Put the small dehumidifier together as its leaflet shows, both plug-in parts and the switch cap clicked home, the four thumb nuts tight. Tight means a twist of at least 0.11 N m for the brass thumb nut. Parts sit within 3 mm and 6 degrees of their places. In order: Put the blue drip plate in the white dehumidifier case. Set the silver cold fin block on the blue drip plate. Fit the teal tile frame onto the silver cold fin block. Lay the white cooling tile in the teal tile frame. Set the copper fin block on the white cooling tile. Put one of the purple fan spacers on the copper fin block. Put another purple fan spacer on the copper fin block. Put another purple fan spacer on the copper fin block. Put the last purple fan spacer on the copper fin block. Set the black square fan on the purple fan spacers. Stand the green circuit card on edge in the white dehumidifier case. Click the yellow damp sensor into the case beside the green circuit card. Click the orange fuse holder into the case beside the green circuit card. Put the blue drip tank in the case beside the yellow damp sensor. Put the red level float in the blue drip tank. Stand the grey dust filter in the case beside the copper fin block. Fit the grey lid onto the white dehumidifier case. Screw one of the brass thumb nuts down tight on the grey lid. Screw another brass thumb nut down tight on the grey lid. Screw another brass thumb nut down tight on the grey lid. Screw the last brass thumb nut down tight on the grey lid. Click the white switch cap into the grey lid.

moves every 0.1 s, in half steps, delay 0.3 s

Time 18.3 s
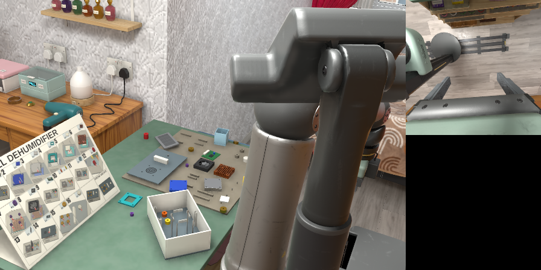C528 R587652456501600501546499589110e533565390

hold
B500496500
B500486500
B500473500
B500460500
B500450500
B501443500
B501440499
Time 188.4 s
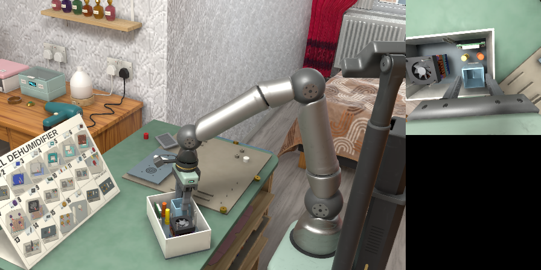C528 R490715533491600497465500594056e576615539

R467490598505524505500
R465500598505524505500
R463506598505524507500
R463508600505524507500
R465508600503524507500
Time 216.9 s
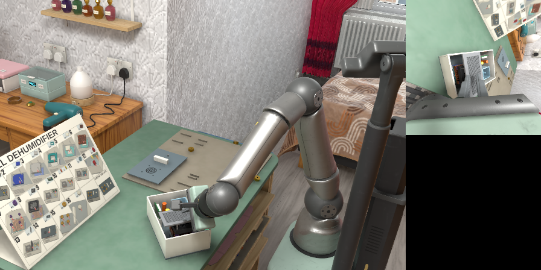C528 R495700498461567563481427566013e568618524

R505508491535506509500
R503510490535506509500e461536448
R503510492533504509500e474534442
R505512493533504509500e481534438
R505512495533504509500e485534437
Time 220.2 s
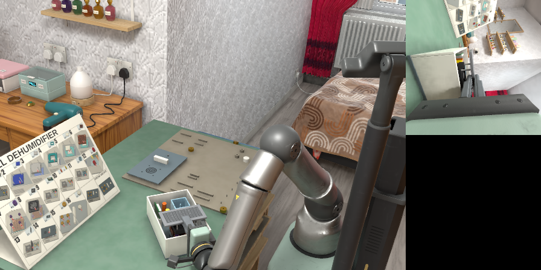C528 R494707501463499593501400499005e552636491

R500478502476500486500
R499482504472500484500
R497484506470500481500
R497488510468500481500
R496490512468498481500
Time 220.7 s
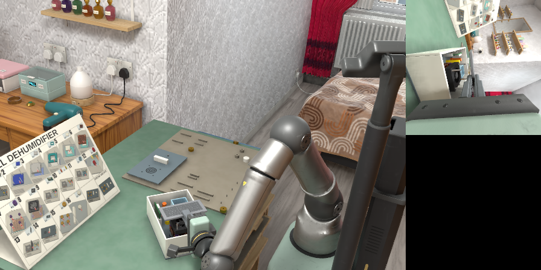C528 R494701501463510592495401509005e559630495

R494490513468496481500
R494492515468498483500
R493494517468498483500
R491496517468496483500
R491496517468496483500
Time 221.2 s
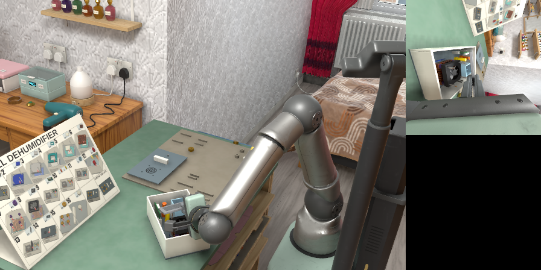C528 R493697503467543584478410537005e567621508

R493496517470496481500
R493498517470496483500
R493502517468496483500
R493502519468496483500
R493500519468496483500
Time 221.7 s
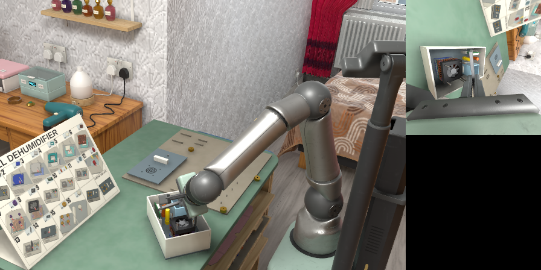C528 R491696508474571565463430561005e575616518

R493500517468496485500
R494502515468496485500
R493500517468494485500
R493502517468494485500
R492504515468496485500
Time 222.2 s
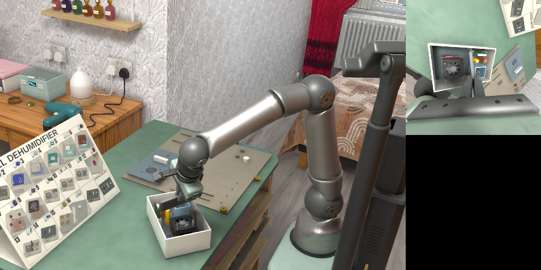C528 R490696513484591539451458577005e578614525

R492508513470496487500
R497510508477496490500
R500508502485498494500
R500506500492498497500
R500504502496498499500
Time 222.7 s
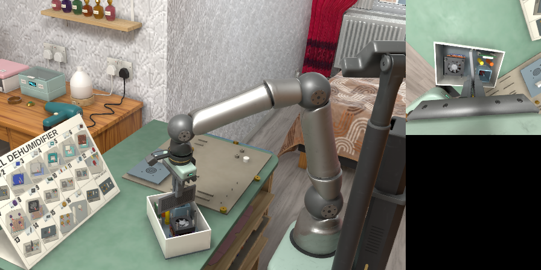C528 R488697518496599509444490582005e576615529

R500502500498500500500
hold
hold
hold
hold
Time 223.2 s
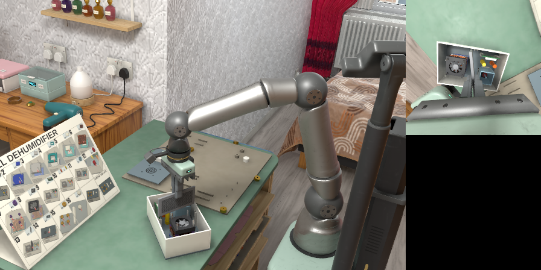C528 R487698518499600501442499582005e574615530

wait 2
R500508502
R500516502500502500500
R500516502500508500500
R502508500500512500500
R502504498500516500500
R500504498500520500500
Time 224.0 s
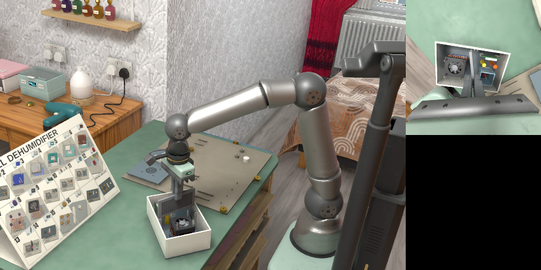C528 R487700518499600501444498583005e574615530

R500506500500522500500
R500506500500520500500
R500504500500514500500
R500504500500508498500
R500508500
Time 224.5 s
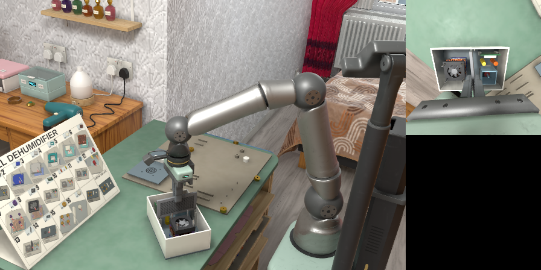C528 R487702518499600501459498591005e573615530

R500512498
R502516498
R502520500500500500500
R500532500
R500544500
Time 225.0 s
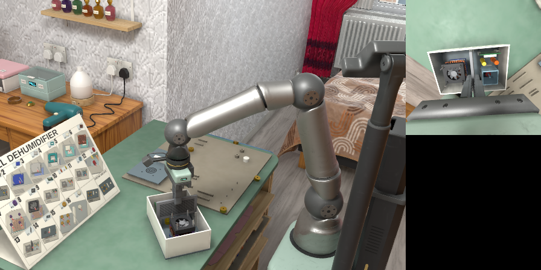C528 R487704518500600501464499593005e572616530

R500542500
R502534500
R502524500
R502514500
hold
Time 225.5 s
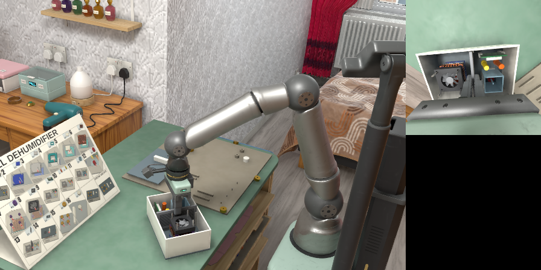C528 R487714518500600501464499593005e569617530

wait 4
R502502500500500500514
R502502500500500500507
hold
hold
hold
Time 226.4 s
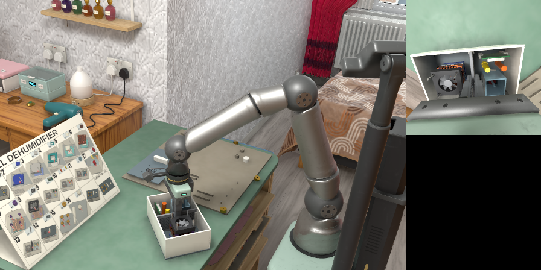C528 R488717518499600501464498593005e568617530

hold
R498480500
R498460500
R500456500
R500464500
R500476500
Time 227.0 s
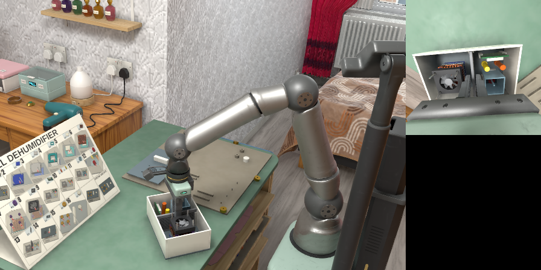C528 R488714518499600501464499593012e569617530

R500486500
hold
hold
hold
hold
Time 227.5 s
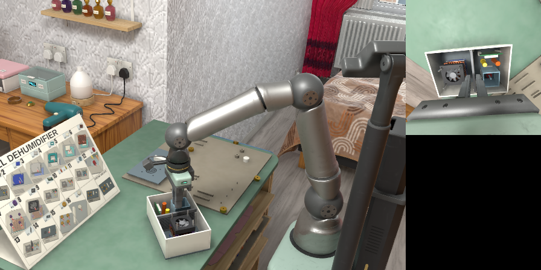C528 R488706518499600501464499593012e572616530

R500502500
Re494490497
Re492482497
Re490478499
Re488476498
Re486472498
Re484470500
Re482468499
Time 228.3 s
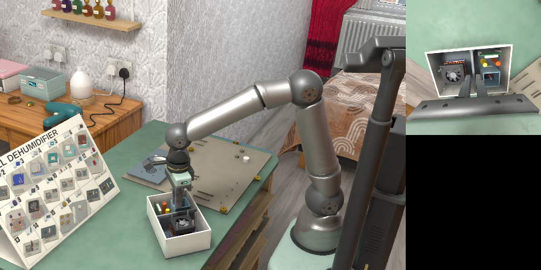C528 R488707518500600501464499593012e570613529

Re482468497
Re480468497
Re480468499
Re480468499
Re478470497
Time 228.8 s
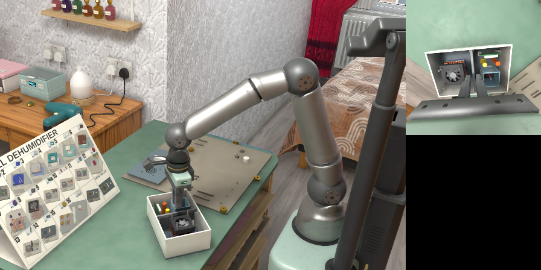C528 R488707518500600501464499593012e566604529

Re478470497
Re480474499
Re484478500
Re486480498
R500498500e488484498
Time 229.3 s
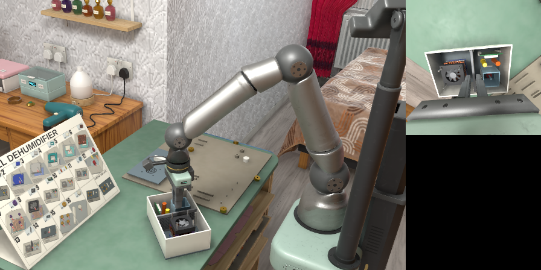C528 R488707518500600501464499593012e560595528

Re492488499
hold
hold
hold
hold
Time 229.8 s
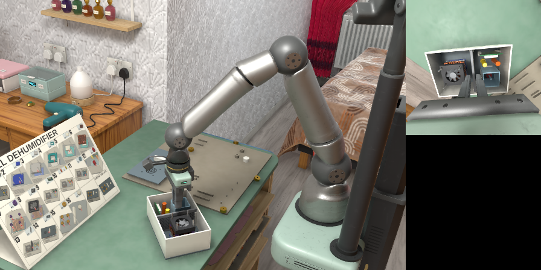C528 R488707518500600501464499593012e557590528

R495482517500506500500
R490468541500514500518
R483476570500522500500
R476494593500526500500
R474504603500526500500
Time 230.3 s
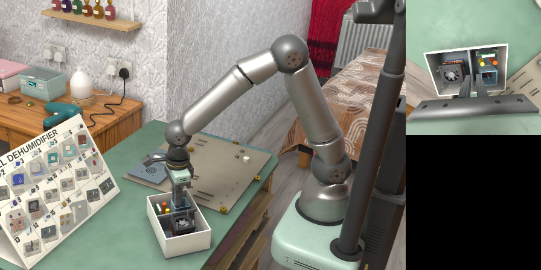C528 R487704521500600501467498594013e557590529

R476506604500526500500
R478506604500528500500
R478506606500528500500
R478508608500526500500
R477510610500526500500
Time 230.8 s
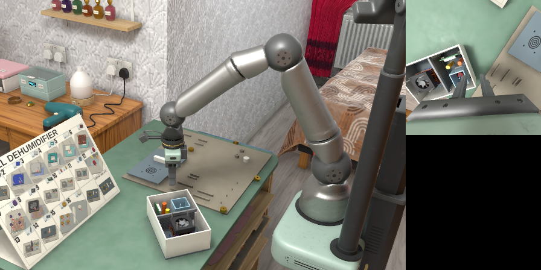C528 R481703547500600501491499600030e555592536

R476512606500528500500
R474514603502528500500
R474514605502526500500
R476512606500526500500
R475514601500526500500
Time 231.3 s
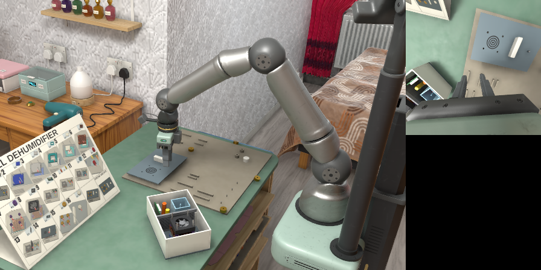C528 R475706578501600501518499598030e546598547

R476518591502524500500
R483520570502520500500
R489518545500512500500
R492514523500506502500
R497512510500504502500
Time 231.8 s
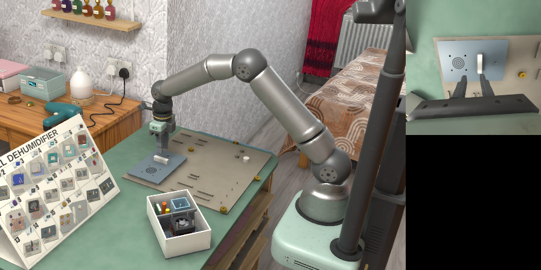C528 R469710605502600501541498591030e537610560

hold
hold
hold
R500500500
hold
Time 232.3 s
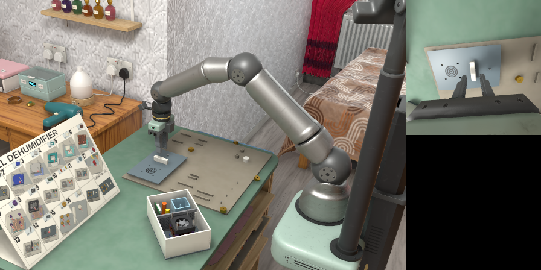C528 R467713610501600501546499589030e534615564

hold
R498518502
R498536502502500500500
R498544502
R498538500
R500528502
R500520500
R500512500
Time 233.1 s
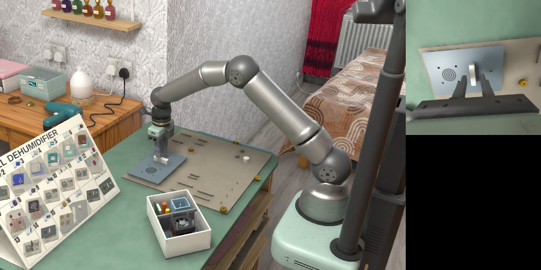C528 R467720610501600501545498589030e532617564

R500508500
R502504500
hold
R500500500
R500500500500500500477
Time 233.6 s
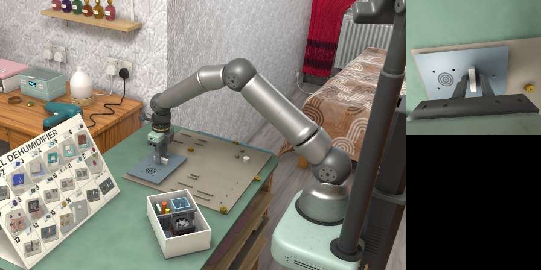C528 R467725610501600501545498589030e531620565

hold
hold
hold
hold
hold
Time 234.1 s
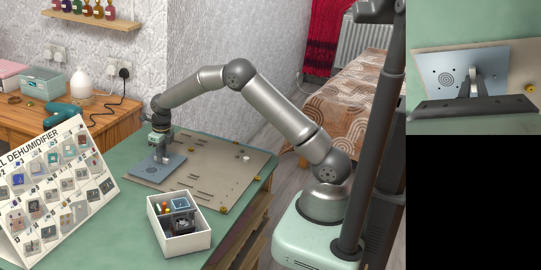C528 R467725610501600501545498589014e531620565

R500484500
R500464500
R501440494500494500500
R502430484500488500500
R505436466500482500500
R509454455500480500500
R508472459500484500500
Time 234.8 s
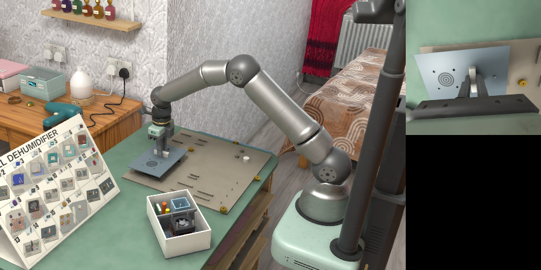C528 R467716609501600502543498590014e533616564

R506484471500490500500
R502494484
hold
R500500500498500500500
hold
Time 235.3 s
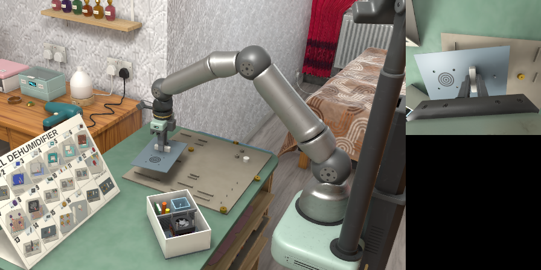C528 R469706600500600502530498595014e539607558

R501498496500498500500
R504494476500494500500
R507490455500486500500
R512488431500478500500
R517486414500474500500e523466457
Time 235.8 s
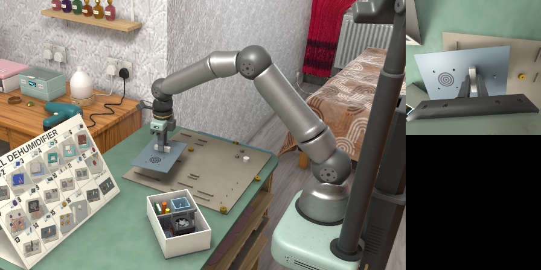C528 R469706598500600502529498596014e539607558

R518484406500472498500
R521486404500470498500
R520488406498470500500
R519488404498470500500
R519490404500470500500
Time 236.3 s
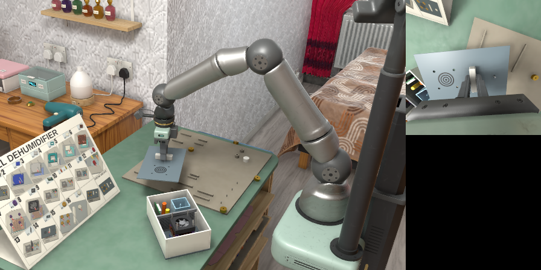C528 R473703576500600502506498600014e545599548

R518490406500470500500
R517494414498472500500
R515500425498476498500
R510504445500484498500
R505508466500490500500
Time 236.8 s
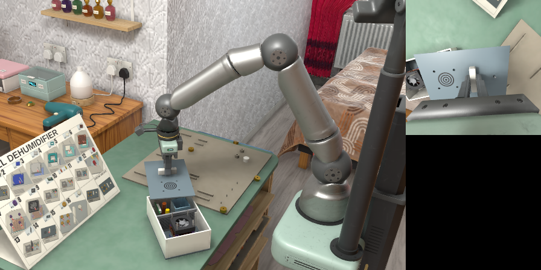C528 R478700550499600502477498597014e553593539

R503508482498494500500
R501508494498496500500
R500506500500498500500
R500502500
hold
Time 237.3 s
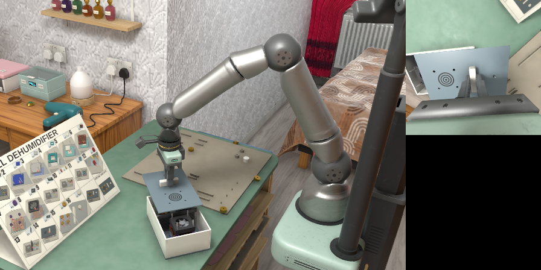C528 R480702539500600501465499594014e554592536

hold
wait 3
R510500477
R517500454
R523502441
R523504443500498500500
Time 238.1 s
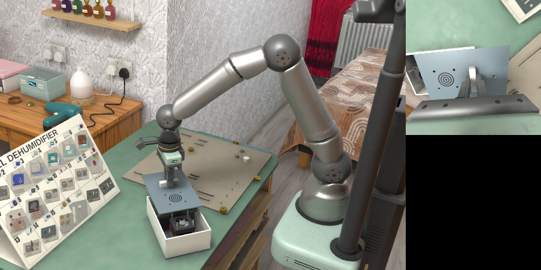C528 R480703538500600501465499594014e554592536

R519502452
R513502466
R507502479
R504502486
R503504494
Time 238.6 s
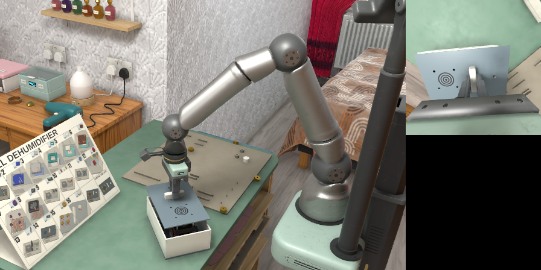C528 R485703524500600502464498593014e557590531

R500506498
R498508500
R498512500
R500516500
R500518500
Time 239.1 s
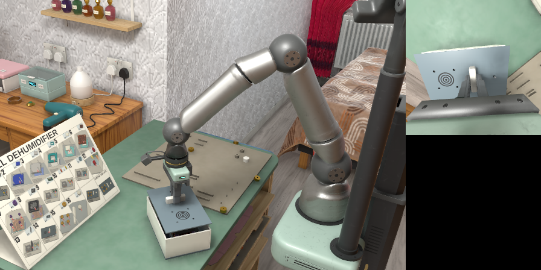C528 R486705521500600502464499593014e557590530

R500516502
R500512502
hold
hold
hold
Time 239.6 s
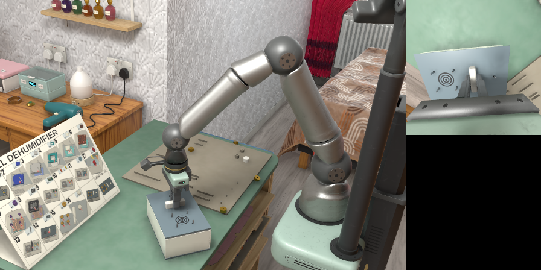C528 R486709521500600502464499593014e554592529

R500500500
hold
hold
R500502500500500500514
R500502500500500500508
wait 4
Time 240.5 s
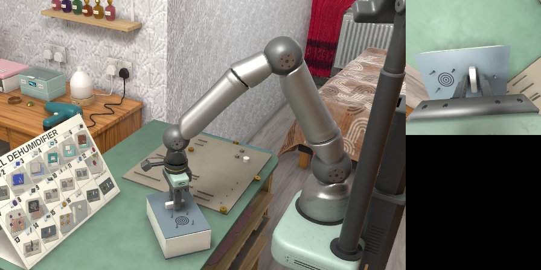C528 R486710521500600501464498593026e554592529

R502478500
R504458503
R509452520498502502500
R516458543498504502500
R526472571498504502500
R535492590496506501517
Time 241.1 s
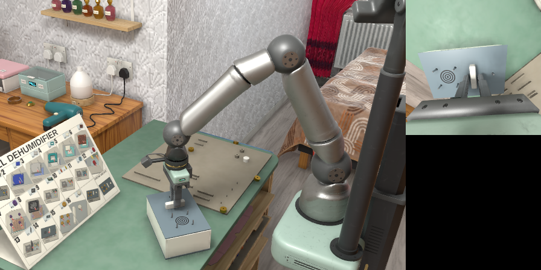C528 R486705522500600502464498593022e557590530

R539506601496506501500
R539510601496506501500
R538512599496506501500
R538514599496506501500
R538514599496506501500
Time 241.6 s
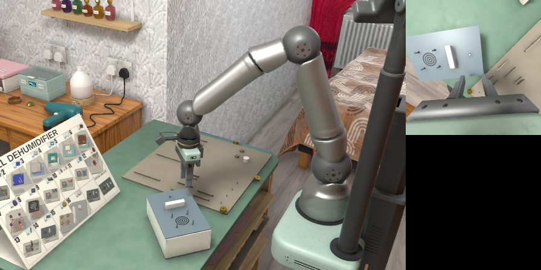C528 R494700542498600498468501595039e566586537

R538514599496508501500
R540512599496508501500
R542510599496506501500
R540508599496506501500
R538508599496506501500
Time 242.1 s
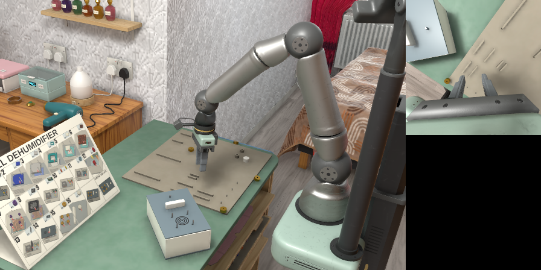C528 R505703569496600494475505597039e569585546

R538510597496506501500
R538510595496506501500e489516543
R536512594496506501500
R534514596496506501500
R538514599496508501500
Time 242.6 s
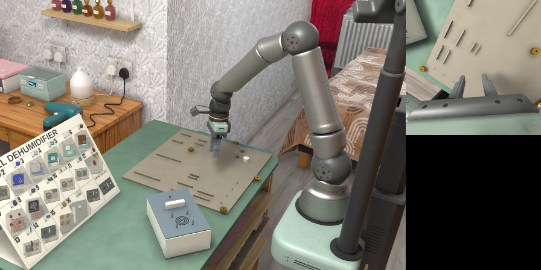C528 R517706597494599489480509598039e569588558

R538512597496508501500
R538512597496506501500
R540514599496506501500
R540514599496506499500
R540514597496506499500
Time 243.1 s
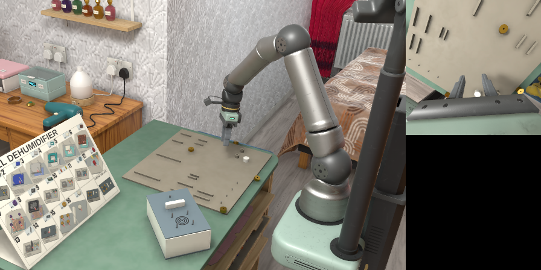C528 R527709624491598485486514598039e568595573

R536516594496506501500
R532516586498506502500
R525516564498506502500
R516516541
R509514522
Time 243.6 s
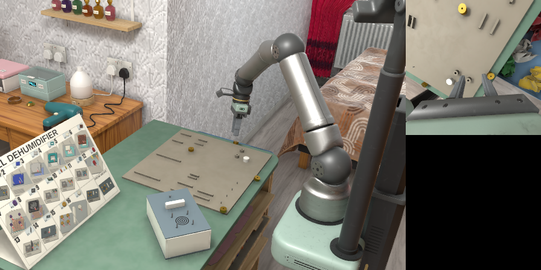C528 R539713651490598481491519598039e569607591

R503510507500500500500
R502506502
hold
hold
hold
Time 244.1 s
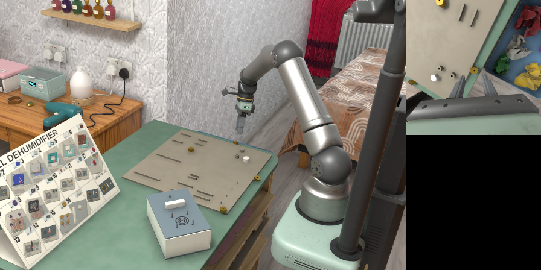C528 R543717661489597479494520598039e570614599

hold
R497516495498502500500
R493534493498502502500
R491540493498500502500
R493536491
R493528493
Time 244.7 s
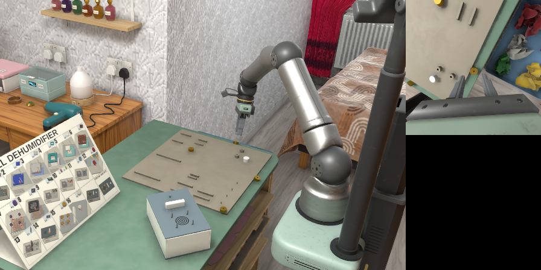C528 R542720661488597479495521598039e570615600

R495520495
R496512497
R498508500
R498504500
hold
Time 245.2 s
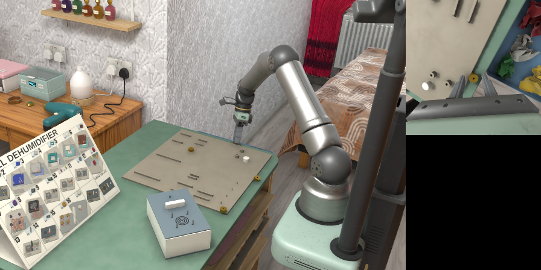C528 R541728659488597478494522597039e568619602

R500500500498500500474
hold
hold
hold
hold
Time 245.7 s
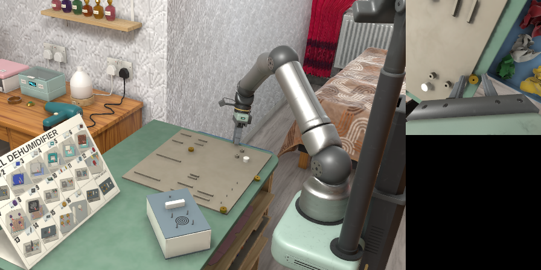C528 R540729659488597477494522597025e568619603

hold
R500480500e496490489
R500458498
R500438498502496500500
R500430498502492502500
R497442491501486504500
R498464488503484505500
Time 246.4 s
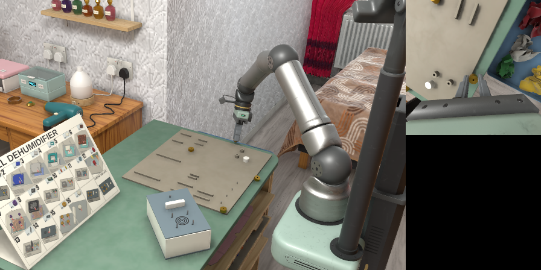C528 R540724659488597477494522597021e568617601

R497482491502488502500
R498494498500496500500
hold
hold
R495486481504486503500
